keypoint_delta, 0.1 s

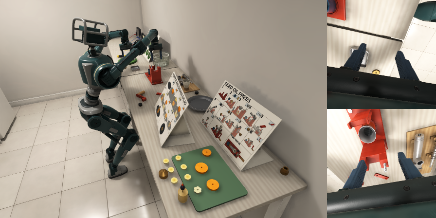R -88 587 1680, 6 98 -20, 95 0 31, 66. L -360 592 1777, 0 100 0, -95 0 -31, 62. Base. Camera 785, -3 55 83, 100 5 0

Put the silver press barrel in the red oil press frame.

R501501500500499500500499500 L501500500499500500499501500 B518475501
